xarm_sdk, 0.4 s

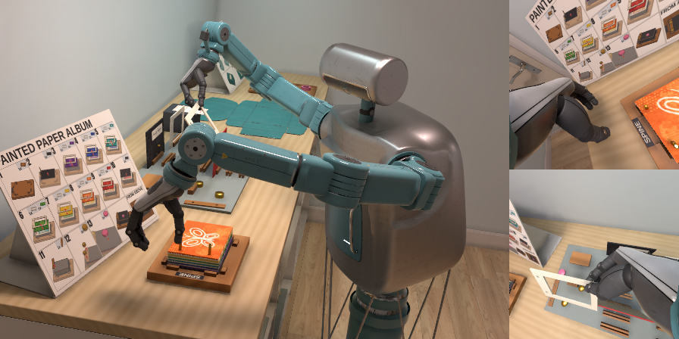R 488 -335 231, -8 74 -67, 69 -44 -57, 0, tips 15 41 123, 21 52 125, 4 53 124. L 703 261 121, -19 6 -98, -93 30 20, 50, tips 15 -14 124, 21 -79 125, 4 -79 125. Base. Camera 933 1384 717, -32 -88 -35, -95 31 9
right.set_servo_cartesian([488.1, -334.6, 230.6, -139.4, -28.4, 35.1])
right.set_gripper_position(0)
right.move_thumb(15.1, 40.7, 123.4)
right.move_index(21.3, 51.5, 124.9)
right.move_middle(4.4, 52.8, 124.4)
left.set_servo_cartesian([703.1, 260.6, 121.2, 168.3, 0.0, -107.7])
left.set_gripper_position(444)
left.move_thumb(15.1, -14.2, 124.1)
left.move_index(21.0, -79.3, 125.2)
left.move_middle(4.4, -79.3, 125.1)
base.move(0.0, 0.0, 0.0)

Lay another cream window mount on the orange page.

right.set_servo_cartesian([502.6, -248.9, 213.2, -128.0, -21.9, 29.2])
right.move_thumb(21.7, 75.5, 103.5)
right.move_index(18.8, 27.2, 111.3)
right.move_middle(5.1, 41.5, 118.2)
left.set_servo_cartesian([703.2, 260.6, 120.8, 168.3, 0.0, -107.7])
left.set_gripper_position(443)
left.move_thumb(15.3, -14.0, 124.0)
left.move_index(21.0, -79.4, 125.1)
left.move_middle(4.4, -78.9, 125.1)
